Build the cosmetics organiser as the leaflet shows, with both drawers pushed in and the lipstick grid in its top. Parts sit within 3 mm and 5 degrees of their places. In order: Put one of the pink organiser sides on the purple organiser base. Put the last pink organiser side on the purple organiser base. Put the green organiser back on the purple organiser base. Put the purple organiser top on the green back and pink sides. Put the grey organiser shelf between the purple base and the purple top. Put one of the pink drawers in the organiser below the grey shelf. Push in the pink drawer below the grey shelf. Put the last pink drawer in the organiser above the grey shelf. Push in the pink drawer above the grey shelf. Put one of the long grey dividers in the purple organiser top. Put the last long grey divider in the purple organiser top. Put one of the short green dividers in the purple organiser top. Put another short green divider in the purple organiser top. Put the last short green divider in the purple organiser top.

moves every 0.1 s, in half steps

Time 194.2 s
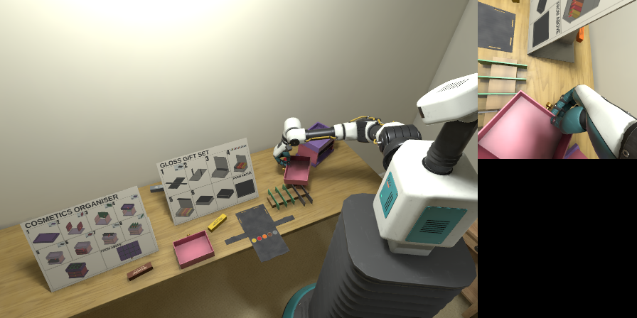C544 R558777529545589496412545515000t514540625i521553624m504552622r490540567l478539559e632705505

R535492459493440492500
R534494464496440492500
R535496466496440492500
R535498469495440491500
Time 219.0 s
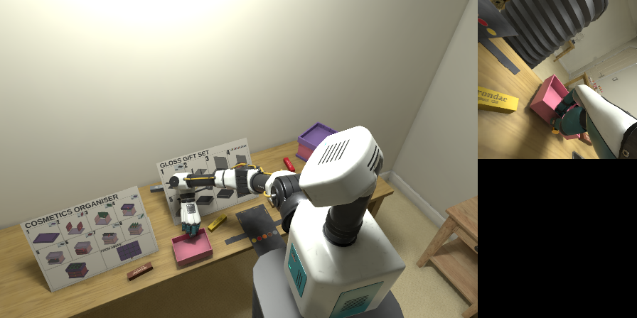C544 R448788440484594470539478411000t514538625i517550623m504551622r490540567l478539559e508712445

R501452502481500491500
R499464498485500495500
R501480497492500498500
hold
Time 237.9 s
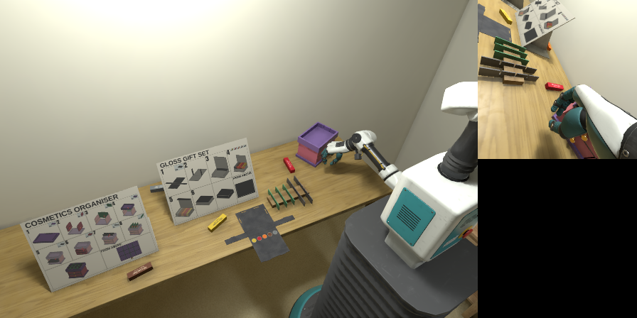C544 R608777531488599509406485531014t515532625i524561625m507561625r490540567l478539559e662736447

hold
B498496507
B496490519
R501496498 B493483533
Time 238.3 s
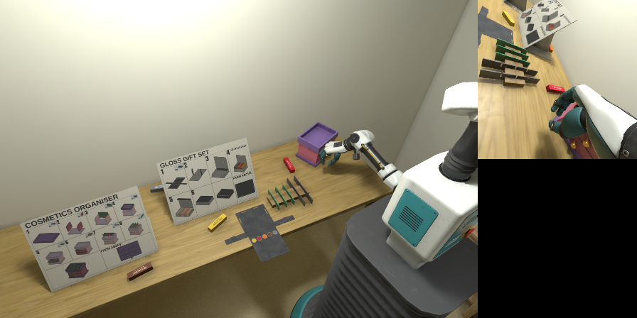C544 R605777531487599509405485528014t515532625i524561625m507561625r490540567l478539559e663736448

B491477544
B489470556
B487466565
B486462572
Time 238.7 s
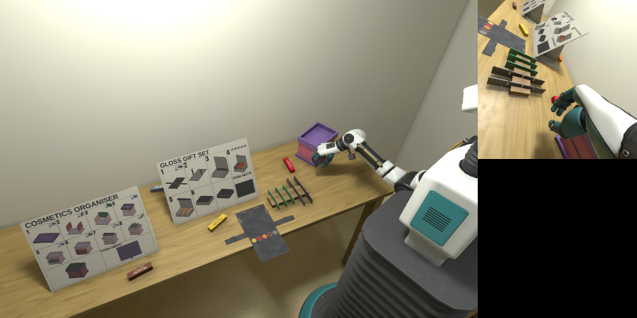C544 R597777528486599507402485514014t515532625i524561625m507561625r490540567l478539559e666736454

B486461575
B486459577
B486460575
B487463571
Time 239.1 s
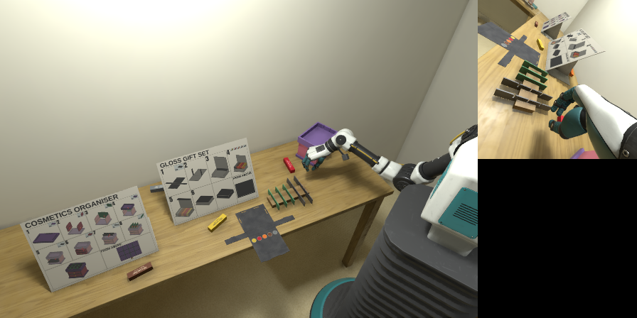C544 R583777520485599503402485489014t515532625i524561625m507561625r490540567l478539559e667736465

B488466565
B489471556
B491476546
B493482534
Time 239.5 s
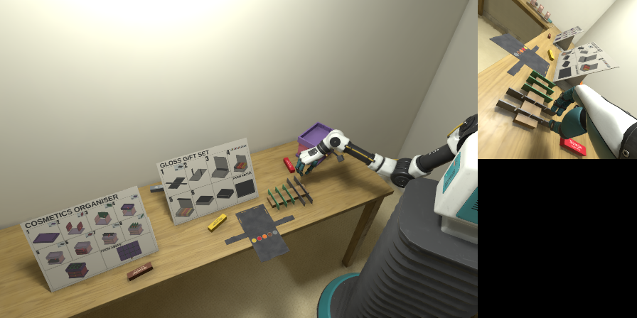C544 R575777514484599501404485475014t515532625i524561625m507561625r490540567l478539559e666737472

B496489520
hold
hold
hold
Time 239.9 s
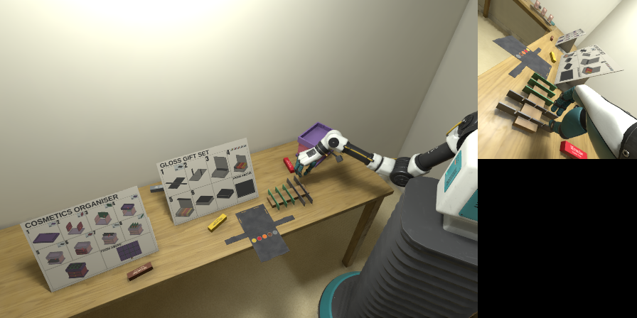C544 R573777512485599500405485472014t515532625i524561625m507561625r490540567l478539559e666737474

hold
hold
hold
hold
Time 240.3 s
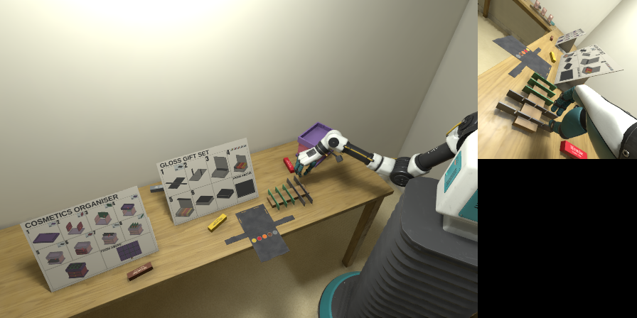C544 R573777513484599500405485472014t515532625i524561625m507561625r490540567l478539559e666736474

hold
hold
R497510490501494490500
R496524488500488481500
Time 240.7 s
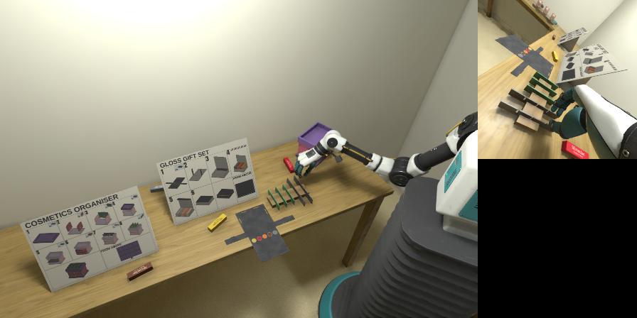C544 R573778512487599500405487470014t515532625i524561625m507561625r490540567l478539559e665736474

R494528485501486477500
R496524486502486482500
R498512489501492490500
hold
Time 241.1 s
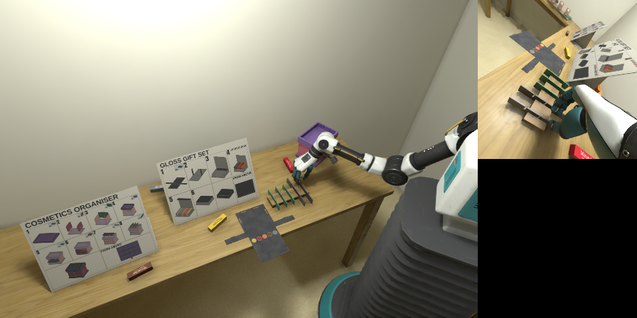C544 R573783510500600500408500462014t515532625i524561625m507561625r490540567l478539559e657733473

R501496496501500498500
hold
hold
R501496498
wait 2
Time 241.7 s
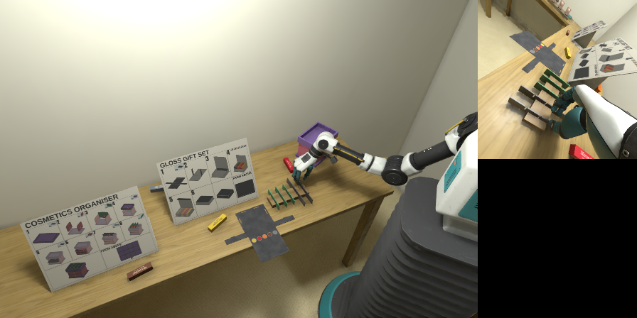C544 R573783510500600500408500462014t515532625i524561625m507561625r490540567l478539559e657733473

hold
hold
R503498499
hold
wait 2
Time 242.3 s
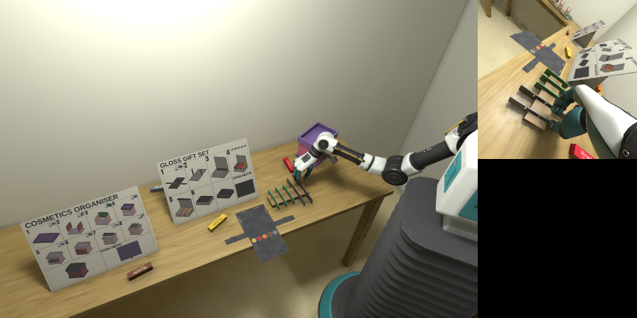C544 R573783510500600500408500462014t515532625i524561625m507561625r490540567l478539559e657733473

R501518496
R501540496499500502500
R501548496
R501540496
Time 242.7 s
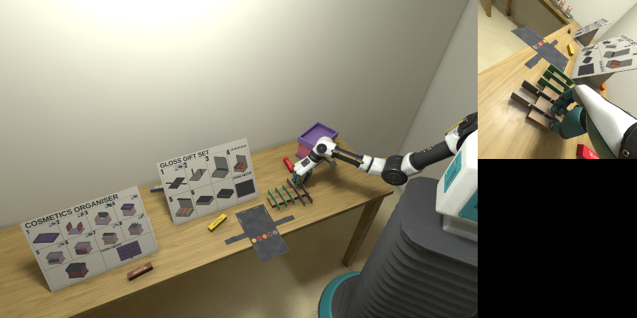C544 R573791510500600499408500462014t515532625i524561625m507561625r490540567l478539559e657733473

R501522496
hold
hold
Rt500506500i500496500m500495500
hold
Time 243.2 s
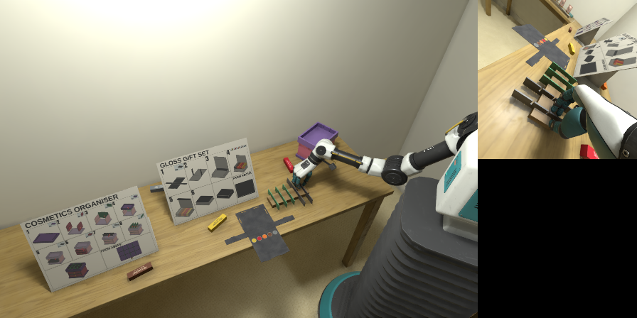C544 R573793509500600500408500462012t515533625i524561625m507560625r490540567l478539559e656733473

Rt500506500i500495500m500495500
Rt500506500i500495500m500494500
Rt500506500i500495500m500495500
Rt500502499i500495500m500499499
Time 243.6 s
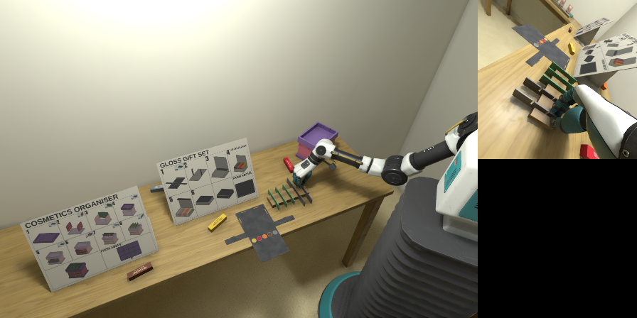C544 R573793509500600500408500462001t515539625i524555625m507554626r490540567l478539559e656733473

Rt500507497i499499499m499497498r500500499
Rt501513495i498496498m499494497r500500497l501500498
Rt502519493i498494497m499491496
Rt502519493i498492497r500500497l501501497
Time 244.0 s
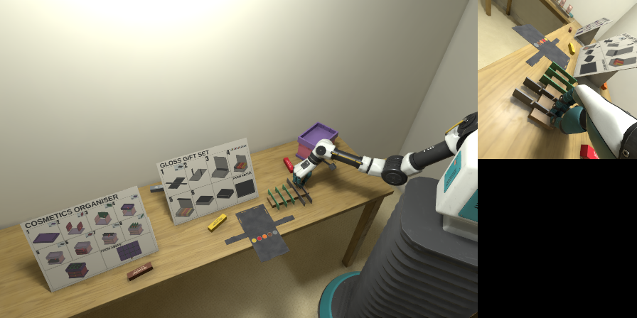C544 R573793509500600500408500462000t515541624i523554625m506554626r490540564l479539558e656733473

Rm499491495r500500497
Rr500500497l500500498
Rr500500497l500500498
R501494498r500500497l500500498
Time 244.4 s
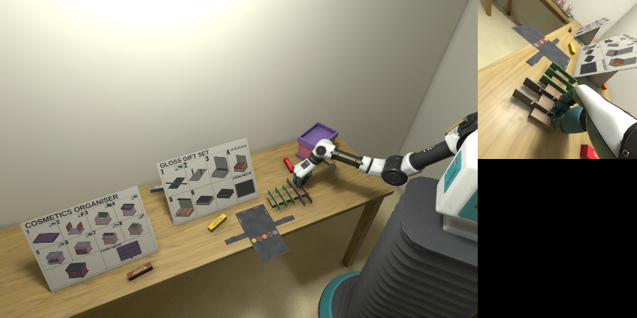C544 R573793509500600500408500462000t515541624i523554625m505554625r490540561l479540555e656733473

R501488498
R501474498r500501497l500501498
R499462497
R501458498
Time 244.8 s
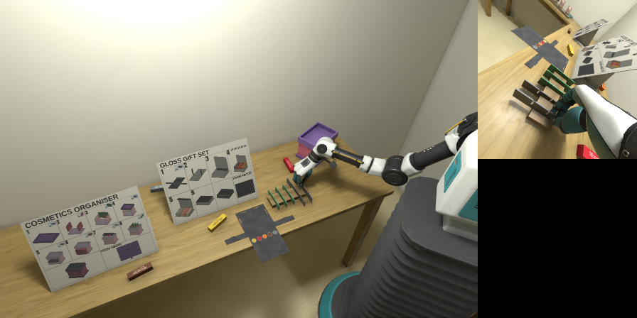C544 R573789509500600500408499462000t515541624i523554625m505554625r490541558l478541552e657733473

R501462498r500501499l500501499
R501474498
hold
Rm500491496r499501499l500500499
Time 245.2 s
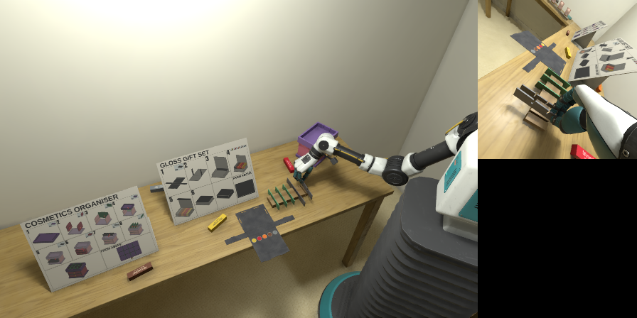C544 R573784509500600500408500462000t515541624i523554625m505553625r490541557l478542551e657733473

hold
hold
R506480515502506501500t501517493r500501500
R512462534502514501500
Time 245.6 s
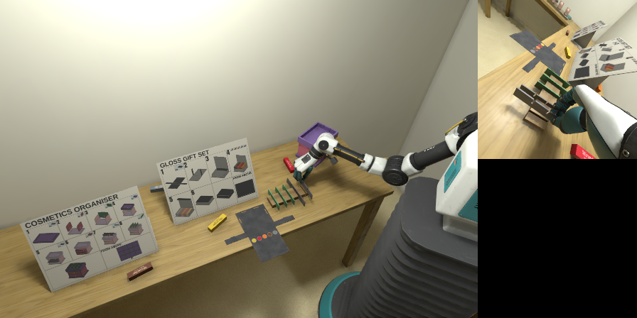C544 R573784510500600500407500462000t515541624i523554625m506553626r490542556l478542551e658733474

R518442553502524501500
R521428562501530503500
R522418571501532503500
R522416571502534501500
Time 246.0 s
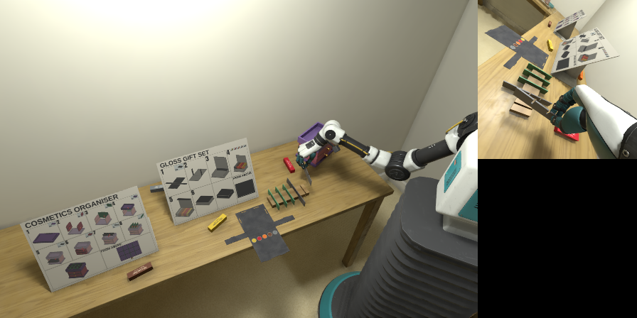C544 R577772521498600501402499479000t515541624i523554625m506553626r490543556l478542551e663733481

R525416576502536501500
R530420580499538502500
R537438589499542502500
R543458597499546502500
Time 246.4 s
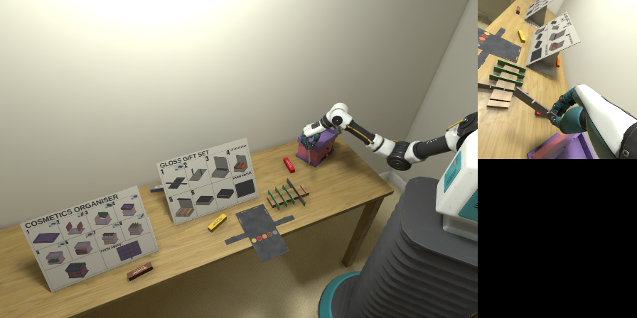C544 R582756538498600502400498505000t515541624i523554625m506553626r490543556l478542551e668728491

R548478601500548500500
R552490602499548502500
R553494598501548503500
R556494597501548503500
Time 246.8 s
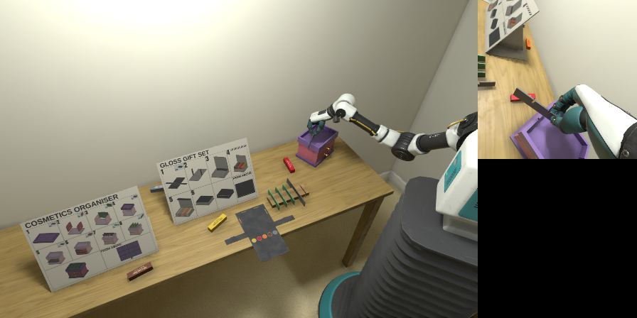C544 R594753562497600502410497542000t515541624i523554625m506553626r490543556l478542551e675724500

R554492590501546503500
R551490581502544501500
R541492560504534501500
R529496539502524501500
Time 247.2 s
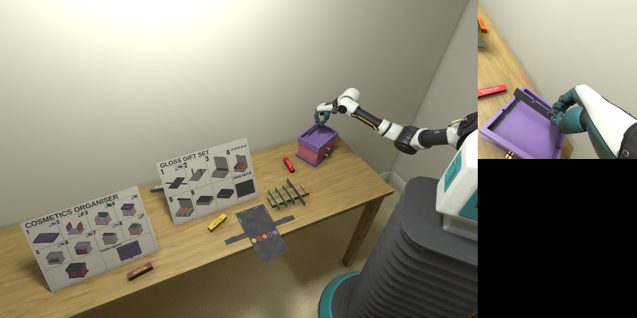C544 R604752579496600503426495567000t515541624i523554625m506553626r490543556l478542551e678720505

R515498518502512501500
hold
hold
hold
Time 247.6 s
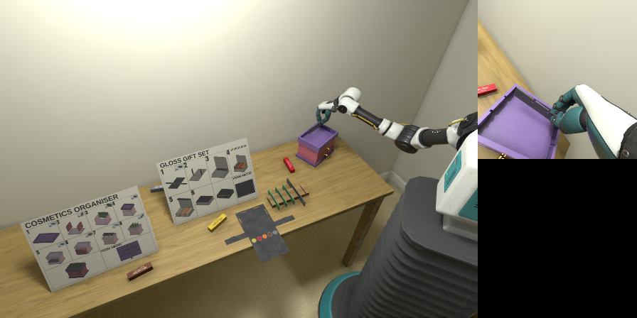C544 R606752582496600504430495571000t515541624i523554625m506553626r490543556l478542551e679720505

R501496496
hold
Rt500516494i499491496
hold
hold
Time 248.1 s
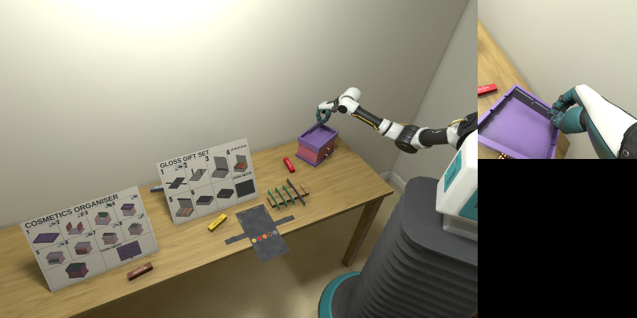C544 R606752582496600504430495571000t515541624i524553625m506553626r490543556l478542551e679720505

hold
hold
hold
R499494496
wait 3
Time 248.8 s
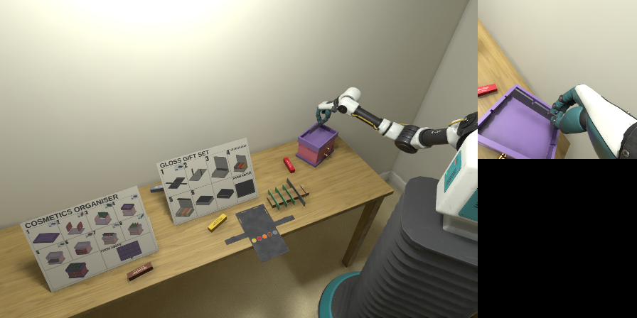C544 R605752582496600504430495571000t515541624i524553625m506553626r490543556l478542551e679720505

R490508492
R480522489501500498500
R481528487
R489522490503500499500
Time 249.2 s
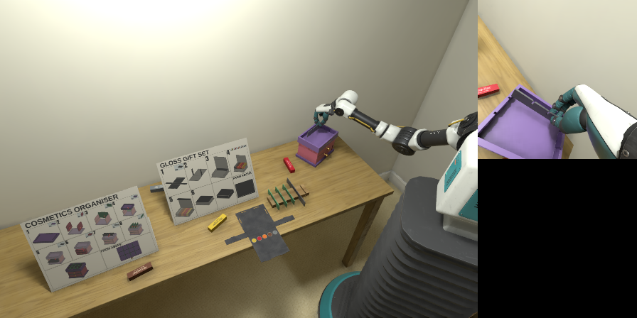C544 R603756581497600504430495571000t515541624i524553625m506553626r490543556l478542551e675721503

R496514492
hold
hold
hold
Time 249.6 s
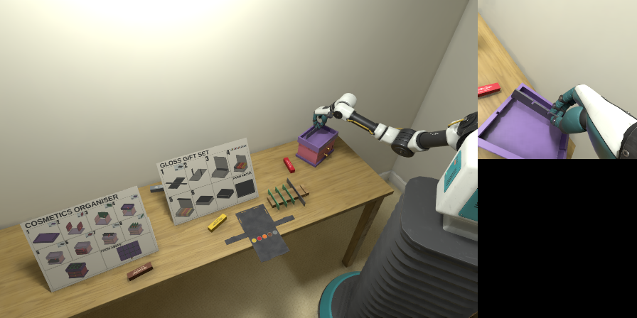C544 R602758580498600505430495571000t515541624i524553625m506553626r490543556l478542551e674722502

Rt501517494
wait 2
R501496498
R500498500497498501500
R500500500497498503500
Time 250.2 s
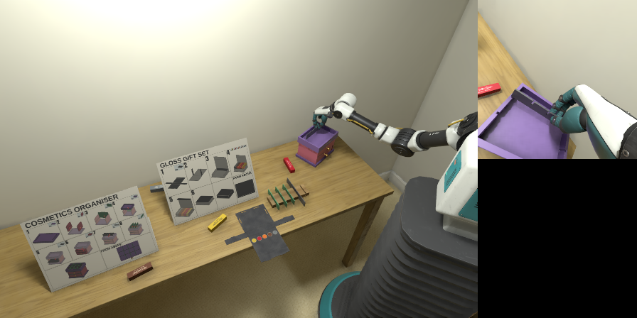C544 R602758580497600503429495571000t515541625i524553625m506554626r490543556l478542551e674722502

R500500500
R498500499
R496500499
hold
